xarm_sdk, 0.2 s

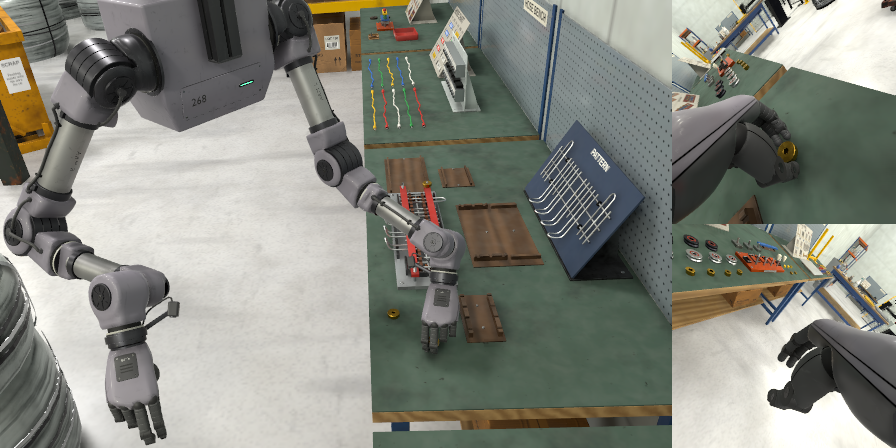R 361 -440 193, 0 0 -100, 86 -51 0, 42, tips 15 18 124, 23 75 126, 5 75 125, -11 40 66, -27 38 59. L 500 159 17, 0 0 -100, -45 89 0, 33, tips 15 -22 124, 23 -71 125, 5 -70 125, -11 -40 67, -27 -38 60. Base. Camera 1065 -666 955, -61 59 -52, 73 68 -7
right.set_servo_cartesian([361.5, -439.5, 193.1, -180.0, 0.1, 59.7])
right.set_gripper_position(375)
right.move_thumb(14.7, 18.0, 124.2)
right.move_index(23.0, 75.3, 125.5)
right.move_middle(5.0, 75.3, 125.3)
right.move_ring(-11.3, 40.2, 66.1)
right.move_little(-27.1, 37.7, 59.3)
left.set_servo_cartesian([500.3, 159.3, 16.6, -179.9, 0.3, -153.4])
left.set_gripper_position(295)
left.move_thumb(15.4, -22.2, 123.9)
left.move_index(22.7, -71.5, 125.1)
left.move_middle(5.0, -69.5, 124.9)
left.move_ring(-11.3, -39.9, 66.6)
left.move_little(-27.0, -37.6, 59.9)
base.move(0.0, 0.0, 0.0)

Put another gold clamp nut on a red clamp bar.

right.set_servo_cartesian([361.5, -439.6, 193.2, -180.0, 0.1, 59.7])
right.set_gripper_position(373)
right.move_thumb(14.8, 18.0, 124.2)
right.move_index(23.1, 75.2, 125.5)
right.move_middle(5.0, 75.2, 125.2)
right.move_ring(-11.3, 40.2, 66.2)
right.move_little(-27.3, 37.7, 59.3)
left.set_servo_cartesian([500.3, 159.2, 16.6, -179.9, 0.2, -153.4])
left.set_gripper_position(243)
left.move_thumb(15.4, -24.4, 123.9)
left.move_index(22.7, -67.5, 125.1)
left.move_middle(5.0, -65.5, 124.9)
left.move_ring(-11.3, -39.9, 66.9)
left.move_little(-27.0, -37.6, 60.1)
